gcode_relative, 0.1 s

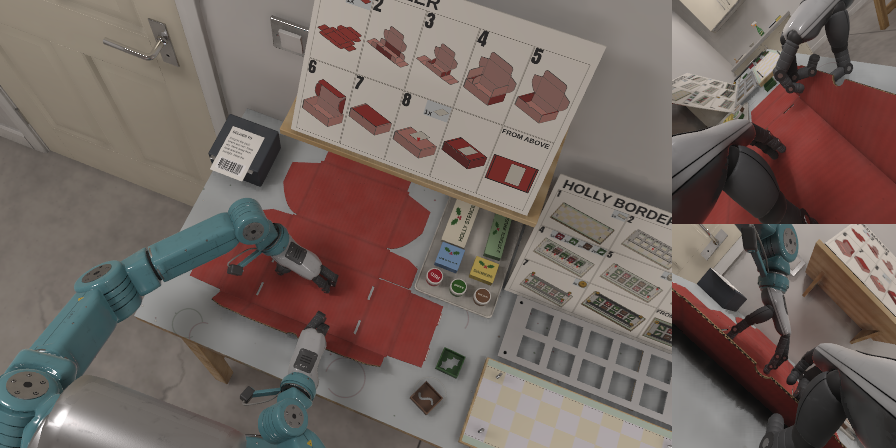R 401 -35 894, 47 4 -88, 88 7 47, 28, tips 16 17 106, 16 76 107, 6 44 75. L 505 45 876, 1 -2 -100, -11 99 -2, 89, tips 15 6 124, 21 -98 126, 4 -98 125. Base. Camera 115 -215 2281, 35 17 -92, 44 -90 0

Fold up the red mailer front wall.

T2 G91 G1 X0.0 Y0.0 Z0.0 A0.0 B0.0 C0.0 S88.1
